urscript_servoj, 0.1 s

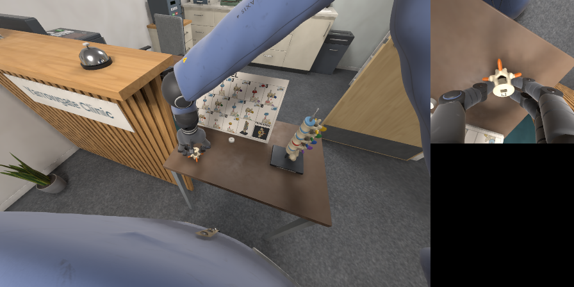R joints 122 -16 -112 118 -51 4 104, 445 291 27, 15 8 -99, -48 88 0, 31, tips 0 -28 176, 15 26 178, -15 26 178. Torso joints 526. Base. Camera 124 33 576, 57 27 -78, 43 -90 0
servoj([2.1341, -0.2763, -1.9522, 2.0657, -0.8941, 0.0721, 1.8207])
rq_move(203)
set_thumb([0.000, -0.028, 0.176])
set_index([0.015, 0.026, 0.178])
set_middle([-0.015, 0.026, 0.178])
set_torso([0.526])
set_base([0.000, 0.000, 0.0000])

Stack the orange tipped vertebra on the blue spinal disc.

servoj([2.1409, -0.2706, -1.9439, 2.0681, -0.8979, 0.0805, 1.8208])
rq_move(228)
set_thumb([0.000, -0.020, 0.174])
set_index([0.015, 0.019, 0.176])
set_middle([-0.015, 0.020, 0.176])
set_base([0.000, 0.000, -0.0002])
